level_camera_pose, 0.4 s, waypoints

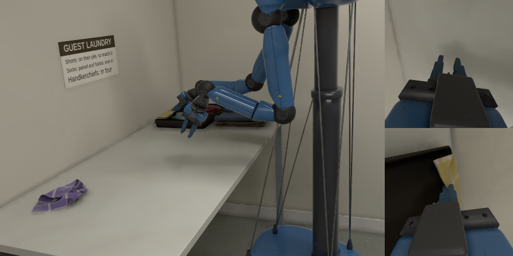R -142 516 2296, -74 61 30, -56 -79 23, 2. L -62 485 1697, -43 86 27, 80 50 -33, 28. Base. Camera 601, -2 27 96, 100 8 0
R464629824426561530444421523002 L485621674457586527580550467028 B500500500

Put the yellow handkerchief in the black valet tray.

R471637821430565529440424524001
